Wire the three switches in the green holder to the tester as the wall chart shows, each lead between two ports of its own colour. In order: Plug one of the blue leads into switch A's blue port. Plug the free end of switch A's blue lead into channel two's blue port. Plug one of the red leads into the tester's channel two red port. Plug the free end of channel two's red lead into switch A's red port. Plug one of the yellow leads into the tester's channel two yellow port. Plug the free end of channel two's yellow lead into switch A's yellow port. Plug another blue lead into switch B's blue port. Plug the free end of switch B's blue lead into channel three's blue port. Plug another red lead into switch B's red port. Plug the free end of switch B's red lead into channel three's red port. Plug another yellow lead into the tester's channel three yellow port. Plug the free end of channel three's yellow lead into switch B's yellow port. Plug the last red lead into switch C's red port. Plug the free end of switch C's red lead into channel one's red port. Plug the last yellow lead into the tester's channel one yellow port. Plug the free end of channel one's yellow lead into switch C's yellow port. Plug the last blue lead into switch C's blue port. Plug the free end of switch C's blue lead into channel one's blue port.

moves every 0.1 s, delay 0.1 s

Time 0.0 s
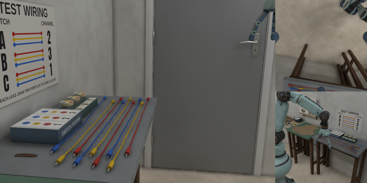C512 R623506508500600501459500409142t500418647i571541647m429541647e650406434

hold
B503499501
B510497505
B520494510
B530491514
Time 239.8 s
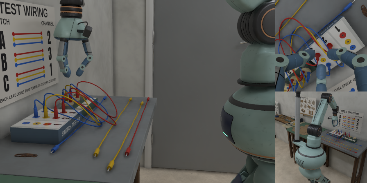C512 R456529449497600499402497480024t500480646i518510646m483510646e532424459

R536526447498485498500
R532534452498487498500
R528543458499488498500
R521548469499491499500
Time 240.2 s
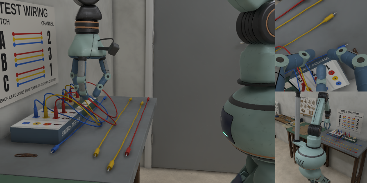C512 R471542427499600497409498459024t500480646i518510646m483510646e535422451

R514548482499495499500
R507541492499497500500
R502531496
R500518498
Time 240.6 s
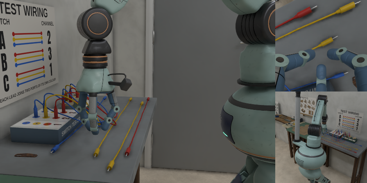C512 R476561420500600497412499452024t500480646i518510646m483510646e527430444

hold
R500501500
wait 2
Rt500506500i504503499m504497500
hold
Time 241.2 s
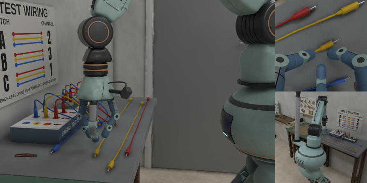C512 R476564420500600496412498452024t500480646i518510646m483510646e525433443

Ri504503499m504497500
Ri506503501m503498500
Ri507504501
Ri507504501
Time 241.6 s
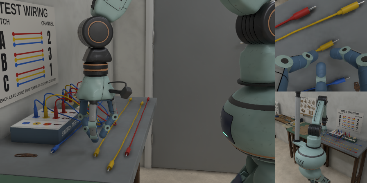C512 R476564420500600496412498452020t500486646i522513646m487507647e525433443

Ri506504500
Ri506504500
Ri506503500
hold
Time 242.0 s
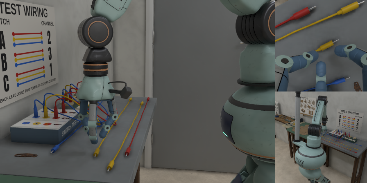C512 R476564420500600496412498452025t500486646i530518646m488507647e525433443

hold
hold
R500510501500501500500
R500519501
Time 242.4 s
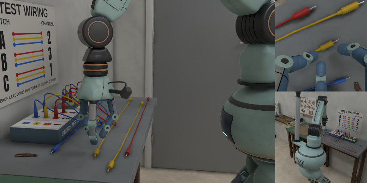C512 R476564420500600496412498452028t500486646i534519646m488507647e525433443

R500518501500501500500
R500513501
R500508501
R500505501
